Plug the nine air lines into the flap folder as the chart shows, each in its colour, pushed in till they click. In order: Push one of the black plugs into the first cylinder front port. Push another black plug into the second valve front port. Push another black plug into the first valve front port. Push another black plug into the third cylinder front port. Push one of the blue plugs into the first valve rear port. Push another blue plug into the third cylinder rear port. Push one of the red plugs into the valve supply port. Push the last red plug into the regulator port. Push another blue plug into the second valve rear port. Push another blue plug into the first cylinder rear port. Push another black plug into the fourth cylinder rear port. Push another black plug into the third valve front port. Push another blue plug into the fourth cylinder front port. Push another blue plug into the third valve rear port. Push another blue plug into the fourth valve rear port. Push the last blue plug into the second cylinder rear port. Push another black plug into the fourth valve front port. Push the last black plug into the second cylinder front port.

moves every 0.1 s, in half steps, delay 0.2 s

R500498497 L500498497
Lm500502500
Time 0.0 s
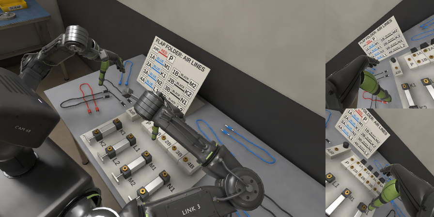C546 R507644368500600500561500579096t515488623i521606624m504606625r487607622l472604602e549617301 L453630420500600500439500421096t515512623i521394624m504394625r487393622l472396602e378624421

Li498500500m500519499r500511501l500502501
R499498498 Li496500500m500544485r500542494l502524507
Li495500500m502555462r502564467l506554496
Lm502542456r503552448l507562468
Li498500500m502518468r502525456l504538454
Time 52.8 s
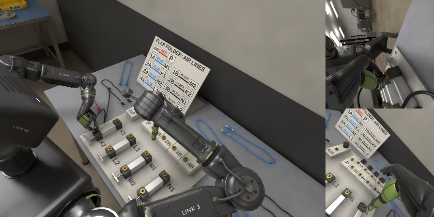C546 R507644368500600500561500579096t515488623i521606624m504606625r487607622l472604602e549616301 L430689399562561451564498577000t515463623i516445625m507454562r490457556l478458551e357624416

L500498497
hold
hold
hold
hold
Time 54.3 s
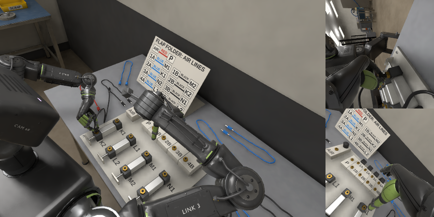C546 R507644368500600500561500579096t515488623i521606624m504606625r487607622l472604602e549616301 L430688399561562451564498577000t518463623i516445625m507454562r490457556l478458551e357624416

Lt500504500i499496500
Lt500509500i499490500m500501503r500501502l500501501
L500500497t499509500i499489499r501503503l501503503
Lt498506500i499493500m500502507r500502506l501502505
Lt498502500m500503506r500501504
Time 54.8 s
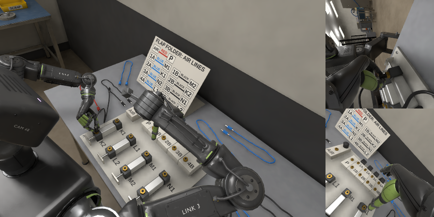C546 R507644368500600500561500579096t515488623i521606624m504606625r487607622l472604602e549616301 L430688399562562451563498577006t517468624i516440625m507455563r490457556l478458551e357624416

Lm499501507r500500503l500500502
Lr500500502l500500502
Lm500499504r500500502
Lr500500502
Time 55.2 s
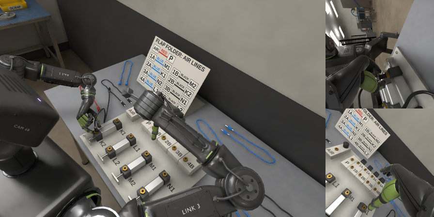C546 R507644368500600500561500579096t515488623i521606624m504606625r487607622l472604602e549616301 L430688399561562451563498577014t515474624i515432625m507458570r490459561l479461556e357624416

Lr500500502l500500502
Lr500500502
Lr500500502
Ll501500501
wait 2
R537514479508496512500t500503501i500498501m500499500r500496500l500498501 L488496505
R574528463515494524500t500511503i500494502m500497501r500494500l500496502 L478492514
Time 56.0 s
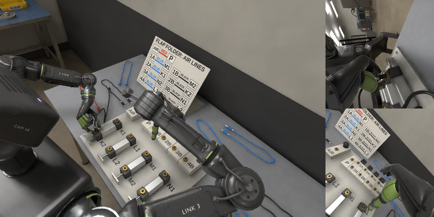C546 R507644368500600500561500579096t515488623i521606624m504606625r487607622l472604602e549616301 L430688399561562451563498577015t515474624i515432625m507457574r490460566l479461559e357624416

R591536453519494528500t500505501i500496501m500495500l500497502 L473486521
R590536454519492528500t500505500i500495500m500490500r500495500l500494503 L465482527
R585534458518492527500m500496499r500495500 L455478536e479488491
R582532461518494527500t500503500i500495499m500496500r500495500l500495502 L453474543503500503500
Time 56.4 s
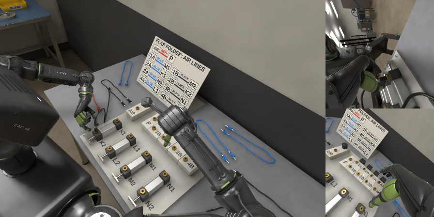C546 R519649363486599508558502582092t515495625i521601626m504603626r487601622l472601604e553625277 L426687402561562451563498577015t515474624i515432625m507457574r490460566l479461559e354623415

R584534462519494528500t500504500i500497498m500495500r500495500l500499500 L470480545512506508500
R586536462519494528500t500505500i500497498r500495500l501494502 L491488545523510514500
R590536460518494527500m500495500r500495500 L505490546527512516500
R588536458518494527500t500509500i500496500m500495500r500495500l500492503 L508490546530512516500
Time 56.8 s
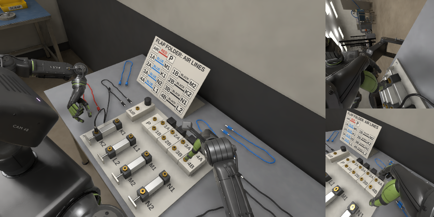C546 R537657354465591519552502585082t515498625i521592627m504596625r488595622l472595606e549628249 L417683411559565453565497576015t515474624i515432625m507457574r490460566l479461559e351621413

R585534458519494526500t500504500i500495500m500495500r500495500 L505490546530512516500
R578530462518494524500t500504500i500495500m500495500r500495500 L501490544530512516500
R546518476513496515500t500503500i500495500m500495500r500496500 L501492544527512516500
R512504492t500507500i500497500m500498500 L502492543527510516500
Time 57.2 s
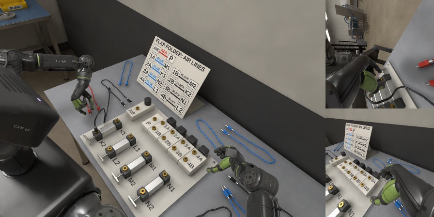C546 R556665346446579529548501588068t515506625i521589625m504590625r488589622l472588609e544628240 L418681422547581463572490569015t515474624i515432625m507457574r490460566l479461559e357617416

Rt500502500m500498500 L501492544530510516500e533476508
Rt500508500i500495500m500497500 L501492544530512516500
Rt500499500i500499500m500499500 L502490543529512515500
Ri500501500 L504492544529512515500
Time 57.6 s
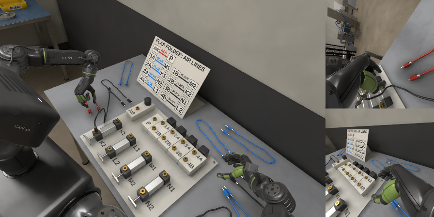C546 R562667343440573533547499588060t515511625i521585625m504586625r488585622l472587610e544629240 L418681432533592478579485560015t515474624i515432625m507457574r490460566l479461559e364613418

L504498547530512516500
Rt500498500 L508504549528512518500
L512510551527510516500
L513516552529510515500
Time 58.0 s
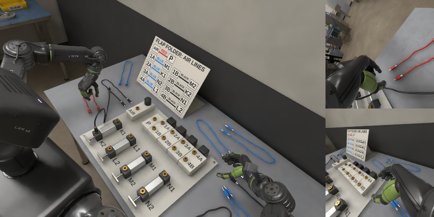C546 R562667343440573532547499588059t515510625i521584625m504584625r488585622l472587610e544629240 L419680443520598497586484548015t515474624i515432625m507457574r490460566l479461559e371609419

L514520554529512515500
L514518554529512515500
L512518553530512516500
L512518553530512516500
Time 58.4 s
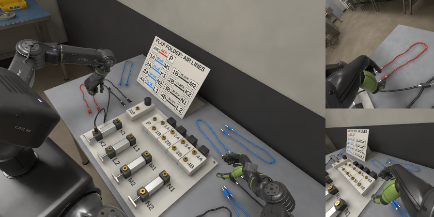C546 R562667343440573532547499588060t515510625i521584625m504584625r488585622l472587610e544629240 L422683456509598516592486538015t515474624i515433625m507457574r490460566l479461559e381610420

L513516552529512515500
L513516552529512515500
L513518552529512515500e544528499
L513518552529512515500
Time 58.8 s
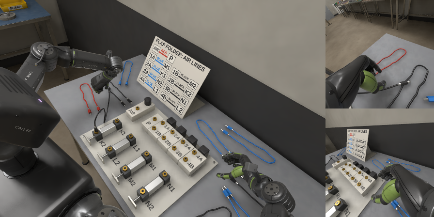C546 R562667343440573532547499588060t515510625i521584625m504584625r488585622l472587610e544629240 L424687469499593536596490526015t515474624i515433625m507457574r490460566l479461559e391612421

L512518553529512515500e540546497
Re503500503 L509520547527510513500
L505522527517506507500
L501520507
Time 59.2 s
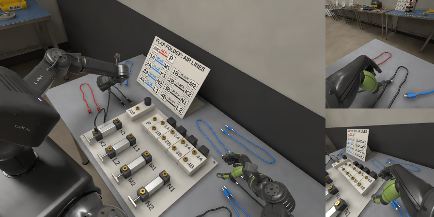C546 R562667343440573532547499588060t515510625i521584625m504584625r488585622l472587610e544629240 L428691481493583555599498516015t515474624i515433625m507457574r490460566l479461559e401619420

L496524498
L496522498
R497498500
L499504498
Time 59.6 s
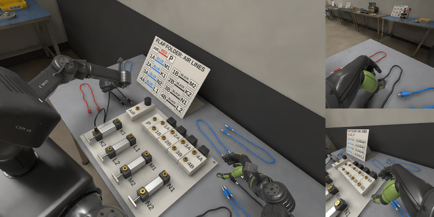C546 R562667343440573532547499588060t515510625i521584625m504585625r488585622l472587610e544629239 L428696485492579561599500513015t515474624i515433625m507457574r490460566l479461559e405624420

hold
hold
hold
hold
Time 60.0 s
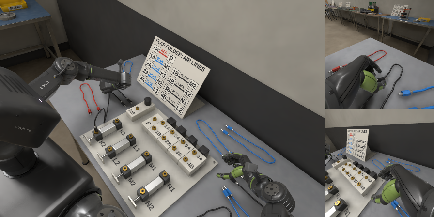C546 R562667343440573532547499588060t515510625i521584625m504585625r488585622l472587610e544629239 L429698485492579561599500513015t515474624i515433625m507457574r490460566l479461559e405626420

hold
R494496500 L496498501
L494498502
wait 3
L497508497501500502500
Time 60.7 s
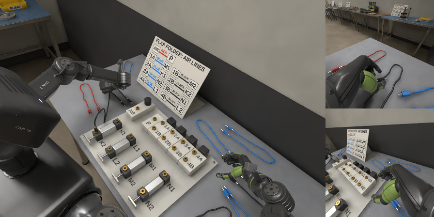C546 R562667343440573532547499588060t515510625i521584625m504585625r488585622l472587610e544629239 L428698485492579561599500514015t515474624i515433625m507457574r490460566l479461559e405626420

L498516494503500500500e503522500
L498520494
L496518495
L499512498503500500500e503518497
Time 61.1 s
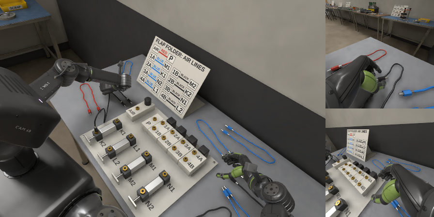C546 R562667343440573532547499588060t515510625i521584625m504585625r488585622l472587610e544629239 L428700485492578562599500514015t515474624i515433625m507457574r490460566l479461559e405628419

L499508498
L496508498500500500500
L497506500
hold
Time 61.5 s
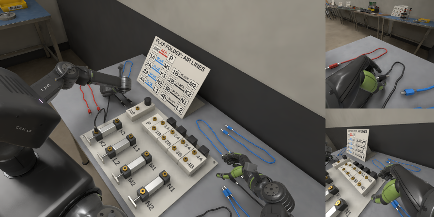C546 R562667343440573532547499588060t515510625i521584625m504585625r488585622l472587610e544629239 L428703485491577563599500514015t515474624i515433625m507457574r490460566l479461559e405631419

hold
Lt500496500i500505500
hold
Li501505500
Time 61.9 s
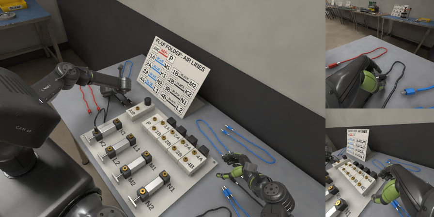C546 R562667343440573532547499588060t515510625i521584625m504585625r488585622l472587610e544629239 L428704485491577563599500514015t515474624i515433625m507457574r490460566l479461559e405632419

Lt500497500i501505500
Lt500497500i501505500
Li500505500
Lt500497500i500505500
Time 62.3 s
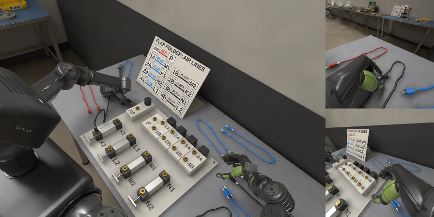C546 R562667343440573532547499588060t515510625i521584625m504585625r488585622l472587610e544629239 L428704485491578563599500514007t515470624i516439626m507457574r490460566l479461559e405632419

L497500500t500501500i500502499
Lt501488497i502513495m500500499r500500499l500500499
Lt502475491i504524489m500500497r500500497l500500498
Lt503467486i506530484l500500497
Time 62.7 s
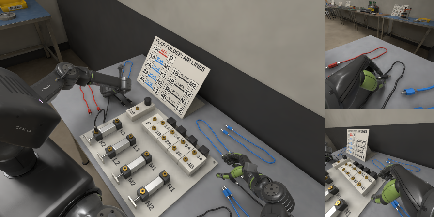C546 R562667343440573532547499588060t515510625i521584625m504585625r488585622l472587610e544629239 L428704485491577563599500514005t515470624i516443625m507457574r490460566l479461559e405632419

Lt504468486m500500497r500500497
Lm500500497r500500497l501500498
Lm500500497l501499498
Lm500500497r500500497l500499498
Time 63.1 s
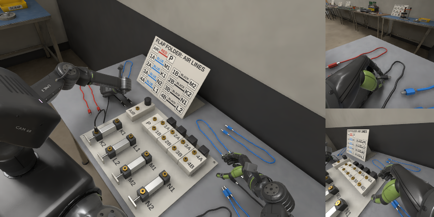C546 R562667343440573532547499588060t515510625i521584625m504585625r488585622l472587610e544629239 L428704485491577563599500514001t512467624i517446624m507457571r490460562l479461556e405632419

hold
Lt506468486i505529484m500500497r500499497l500500498
hold
L497490500m500500497r500499498l500499498
L497482497
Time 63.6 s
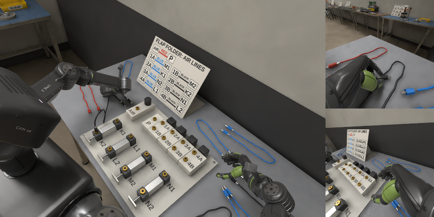C546 R562667343440573532547499588060t515510625i521584625m504585625r488585622l472587610e544629239 L428704485491577563599500514001t512467624i517446625m507457566r490459559l479460553e405632419

L498472494m500499498r499499498
L498464491
L500458487m500499499r500499499l500499499
L500456484
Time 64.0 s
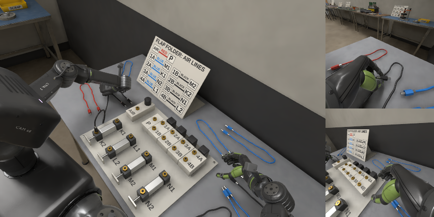C546 R562667343440573532547499588060t515510625i521584625m504585625r488585622l472587610e544629239 L428700484492577563599500513001t509467624i517447624m507456564r490458557l479459552e404629420

L499472490
L497490497
hold
hold
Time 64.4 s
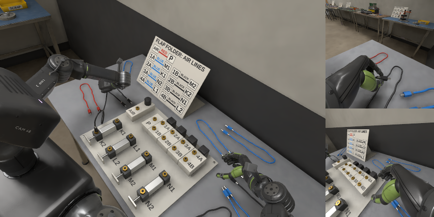C546 R562667343440573532547499588060t515510625i521584625m504585625r488585622l472587610e544629239 L428693482492578563599500513001t509467623i517447624m507455563r490458556l478458551e401624421

hold
hold
hold
L513472481489490494500
L525444465481482487500
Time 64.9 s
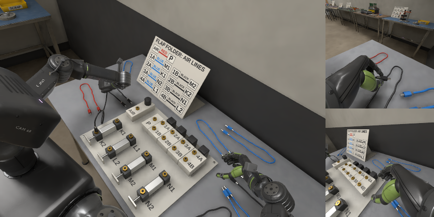C546 R562667343440573532547499588060t515510625i521584625m504585625r488585622l472587610e544629239 L428693482491578563599500514001t508467623i518447624m507455563r490458556l478458551e401624421

L530432458477478486500
L530436458477478486500
L531436460477478486500
L530438461476478484500e523470493
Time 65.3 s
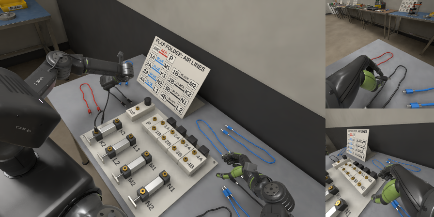C546 R562667343440573532547499588060t515510625i521584625m504585625r488585622l472587610e544629239 L433684475491585552597495525001t508467623i518447624m507455563r490458556l478458551e402619420

L534448457476478484500e533466490
L539460453477478486500e538470486
L545470448477478486500
L547474447477478486500e539486484
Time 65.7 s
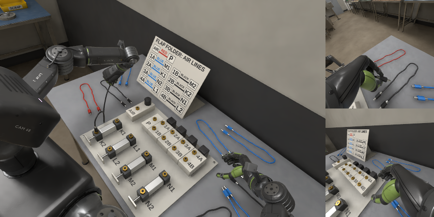C546 R562667343440573532547499588060t515510625i521584625m504585625r488585622l472587610e544628239 L441672466494593535590490542000t505466623i518449624m507455563r490458556l478458551e406612419

L547480447477478486500
L547478447477478486500e535492486
L547480444476478484500e532488485
L547478444476478484500e529486485
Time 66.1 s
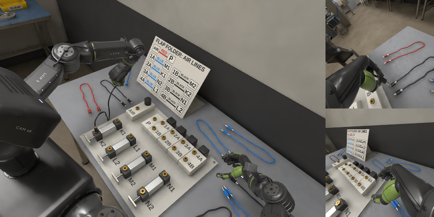C546 R562667343440573532547499588060t515510625i521584625m504585625r488585622l472587610e544629239 L452666454500598519581489558000t501465622i518452623m507455563r490458556l478458551e414609416

R496498498 L545480442477480486500t520478492i503513492
L547482444477480486500t509492497i501502501e521498490
L550494441476478484500i500501501
L553504439476478484500t506516509i496479512m499502511r500502510l501503509
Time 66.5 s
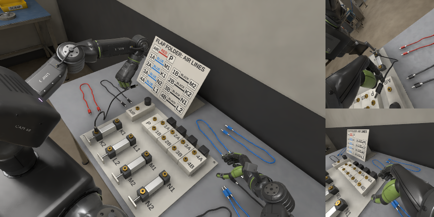C546 R562667343440573532547499588060t515510625i521584625m504585625r488585622l472587610e544628239 L464662441509600502569492572000t510445615i521470612m507455563r490458556l478458551e419606413

L554512437477478486500t504520509i496480510
L556514436477478486500
L556514436476478484500t505512505l500500502
L555516435476478484500
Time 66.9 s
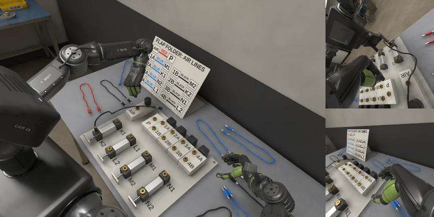C546 R562667343440573532547499588060t515510625i521584625m504585625r488585622l472587610e544628239 L476662427521597487556499583000t510449619i519462620m506457571r490460564l479461558e422609413

L556516436477478483500t506509505
L557518435478478484500t507506504e501524502
L557524435480480486500t508498500i500498501m500500499r500500499l500500499
L556532433480482486500t509487494i502510495m501500497r500500497l500500497
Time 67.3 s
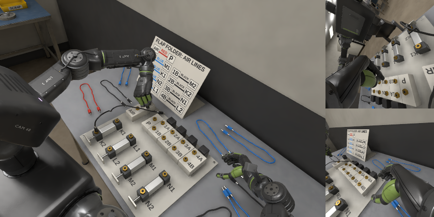C546 R562667343440573532547499588060t515510625i521584625m504585625r488585622l472587610e544628239 L490666413535590475542509590000t508451621i519461620m506457574r490460566l479461560e421614413

L553534433483484486500t510479488i504518489
L548536440485486489500t509481489i503516490m500500497r500500497l501500497
L528532462491492492500m500500497r500500497l501499497
L507526486t509484492i503512492m500500497r500500497
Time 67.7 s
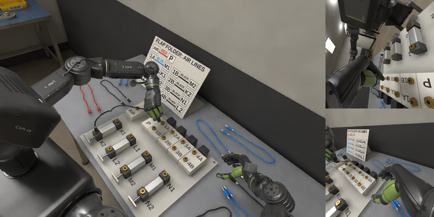C546 R562667343440573532547499588060t515510625i521584625m504585625r488585622l472587610e544628239 L503672398547582468530519593000t509448619i519464619m506456572r490460564l479461557e423621413

L497520500m500500497r500500497l500500498
L494520502m500500497r500500497l500500498
L496516501m500500497l500500498
L497510500m500500497r500499498l500499498
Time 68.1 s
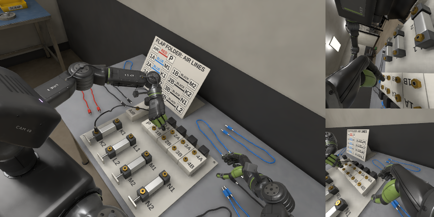C546 R562667343440573532547499588060t515510625i521584625m504585625r488585622l472587610e544628239 L508678393550579466527522594000t509446618i520466618m506455570r490460560l479460554e424626412

Lm500500497r499499498
Lm500500497l500499499
L496498498m500500497r499499499
Ll500499499
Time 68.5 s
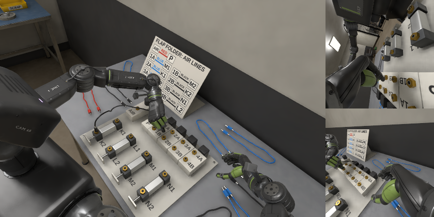C546 R562667343440573532547499588060t515510625i521584625m504585625r488585622l472587610e544628239 L508681393551579466527522594000t509446618i520465618m506454566r490459557l479459552e425628412

Lm500500498r500498499l500499499
Lm500501498
L499498498
L502502499
L504504499500500497500
L504504499m500501499
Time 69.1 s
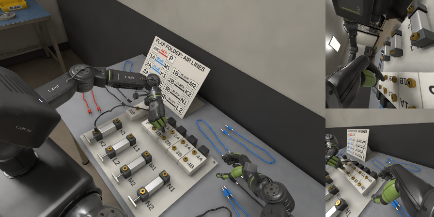C546 R562667343440573532547499588060t515510625i521584625m504585625r488585622l472587610e544628239 L508681393551579466527522594000t509446618i520465618m506454564r490457556l478458551e424628412

L500504500
L497506500
L496506501
L497506500
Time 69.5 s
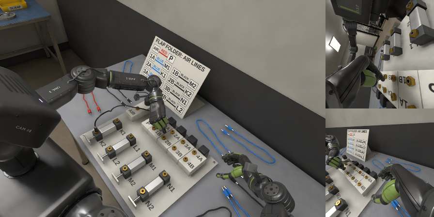C546 R562667343440573532547499588060t515510625i521584625m504585625r488585622l472587610e544628239 L509682393551579466528522594000t509446618i520465618m506455564r490457556l478458551e426629411

L497506500
hold
hold
hold
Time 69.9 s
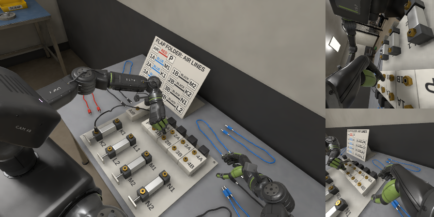C546 R562667343440573532547499588060t515510625i521584625m504585625r488585622l472587610e544628239 L509684393551579466528522594000t509446618i520465618m506455564r490457556l478458551e426630411

L491476502t509487493i502508494m500501500l500500501
L485456507t507499500i499496501m500502503r500502503l500500503
L477454517502498499500t504520505i496476507m500503506r500503507l500501505
L467466526503494497500t504525506i496472507m500501505r500502509l501502504
L454478545505490496500t504524505m500500504r500501507l500501503
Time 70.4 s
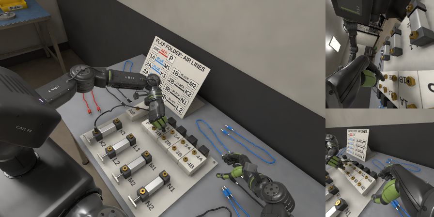C546 R562667343440573532547499588060t515510625i521584625m504585625r488585622l472587610e544628239 L508680394552579467528522594000t509447619i520465618m506455564r490457557l478458552e424627412

L443490560506488495500i497477505m500499506r500499503
L436494566508488493500t504507501m500500505r500500501l500500502
L436496566508488493500m500500502
L436496563509486495500t502501500m500500501
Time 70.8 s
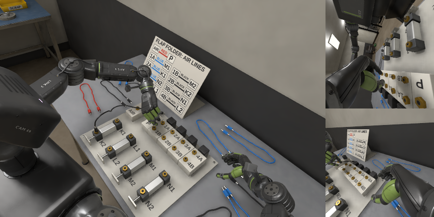C546 R562667343440573532547499588060t515510625i521584625m504585625r488585622l472587610e544628239 L499675404556579473522518596009t513471624i516438625m506457571r490460565l478460556e412624418

L436496563509486495500l500500501
L436494563508488493500
L439496561508488493500
L445500553507488496500l501501501
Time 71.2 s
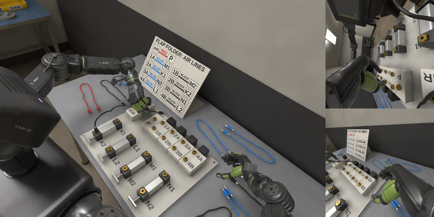C546 R562667343440573532547499588060t515510625i521584625m504585625r488585622l472587610e544628239 L485674418561577484512510599013t515473624i515433625m506457574r490460566l478460558e396622421

Re501500502 L450504543507488496500e457494500
L455506534506490495500
L457506529506490495500
L458508528506490495500
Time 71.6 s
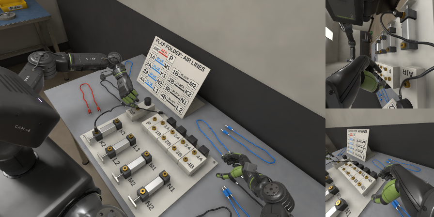C546 R562667343440573532547499588060t515510625i521584625m504585625r488585622l472587610e544628239 L474675431565576494503505600014t515473624i515433625m506457574r490460566l479460559e384621422

L461510525505492496500
L475506517504494499500
hold
L499498498500500500500
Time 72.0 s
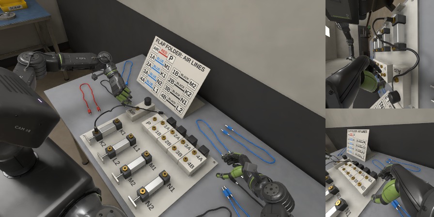C546 R562667343440573532547499588060t515510625i521584625m504585625r488585622l472587610e544628239 L465677437568573502496501600014t515473624i515433625m506457574r490460566l479461559e375622421

hold
hold
hold
L500512503500516500500
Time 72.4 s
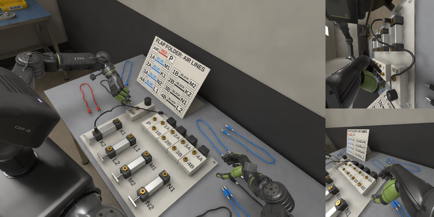C546 R562667343440573532547499588060t515510625i521584625m504585625r488585622l472587610e544628239 L464677438568573503495500600014t515473624i515433625m506457574r490460566l479461559e374622421

L501526507500530500500
L502534509500534500500
L501532507500534500500
L500528503500524500500
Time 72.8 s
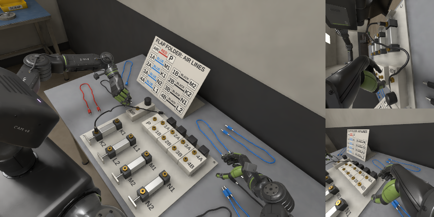C546 R561667343440573532547499588060t515510625i521584625m504585625r488585622l472587610e544628239 L464681439568573493510500600014t515473624i515433625m506457574r490460566l479461559e380624421

L499522498500512500500
L496518498
L497516500
L497516500
